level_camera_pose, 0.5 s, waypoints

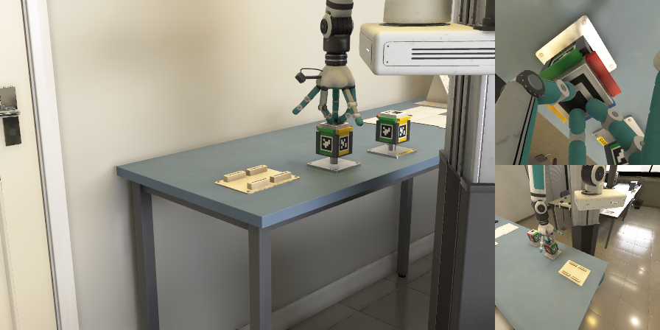R 235 338 1684, 0 100 1, 72 0 69, 18, tips 0 -17 144, 111 -36 130, 10 14 144, -11 14 144, -110 -35 132. Base. Camera 1292, 0 27 96, 100 2 0
R559584671500600501572500569018t500500500i500500500m500500500r500500500l500500500 B500500500

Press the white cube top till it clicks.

R559588670500600500572500569011t500505499i492502506m498497499r503497499l506502505
